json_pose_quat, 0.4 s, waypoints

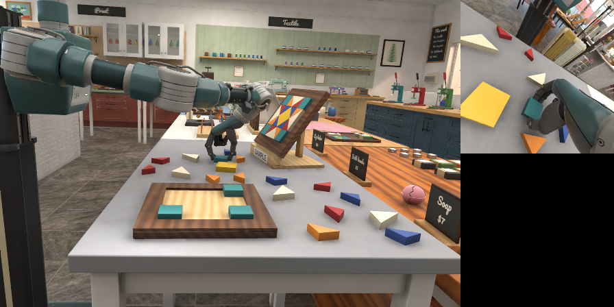R 528 57 19, 0 1 -100, -96 26 0, 38, tips 15 19 125, 24 72 126, 6 73 126, -10 40 66, -21 39 59. Base. Camera 472 -978 261, 8 97 -22, 100 -7 5
{"arm": {"position": [0.528, 0.057, 0.019], "rotation": [0.002, -0.607, 0.795, 0.002], "gripper": 0.038, "thumb": [0.015, 0.019, 0.125], "index": [0.024, 0.072, 0.126], "middle": [0.006, 0.073, 0.126], "ring": [-0.010, 0.040, 0.066], "little": [-0.021, 0.039, 0.059]}, "base": [0.000, 0.000, 0.000]}

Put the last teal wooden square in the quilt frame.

{"arm": {"position": [0.527, 0.052, 0.044], "rotation": [0.002, -0.611, 0.792, 0.002], "gripper": 0.022, "thumb": [0.016, 0.031, 0.123], "index": [0.023, 0.067, 0.124], "middle": [0.006, 0.067, 0.124], "ring": [-0.009, 0.040, 0.061], "little": [-0.020, 0.040, 0.056]}}
